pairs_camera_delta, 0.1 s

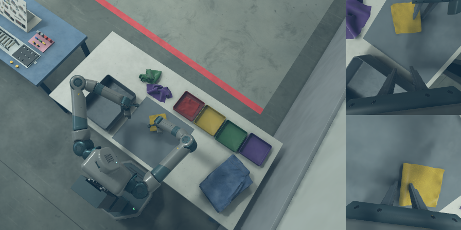R -116 122 2251, -6 28 96, -10 -96 27, 39. L -353 -4 2127, -5 34 94, 17 93 -33, 44. Base. Camera 2976, 5 -34 -94

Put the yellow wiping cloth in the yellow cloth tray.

R: position x=-1 y=+0 z=+2 grip=-4 | L: position x=+0 y=+0 z=+0 | base forward=+0 left=+0 turn_left=+0.0
